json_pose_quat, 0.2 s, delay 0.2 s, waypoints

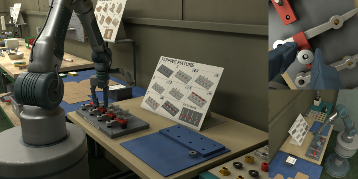R 433 228 66, 0 1 -100, 68 -73 0, 29. Base. Camera -344 -984 560, 60 75 -28, 78 -63 -3
{"arm": {"position": [0.433, 0.228, 0.066], "rotation": [0.002, -0.930, -0.367, -0.003], "gripper": 0.029}, "base": [0.000, 0.000, 0.000]}

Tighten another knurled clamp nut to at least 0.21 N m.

{"arm": {"position": [0.432, 0.228, 0.066], "rotation": [-0.001, -0.931, -0.364, 0.002], "gripper": 0.035}}
